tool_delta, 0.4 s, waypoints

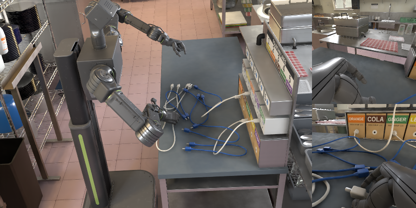R -9 1166 1604, 10 77 64, 99 0 -15, 14, tips 14 21 105, 13 59 105, 6 37 62, -8 34 55, -18 33 50. L 69 949 1939, 41 76 -50, -78 0 -63, 17, tips 13 -19 104, 13 -60 105, 5 -37 62, -8 -34 56, -18 -33 50. Base. Camera 1178, -5 55 83, 100 9 0

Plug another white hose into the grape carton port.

R499500502500500500493t499505500i500495500m500500500r500500500l500500500 L500500500500500500500t500500500i500501500m500500500r500500500l500500501 B500500500
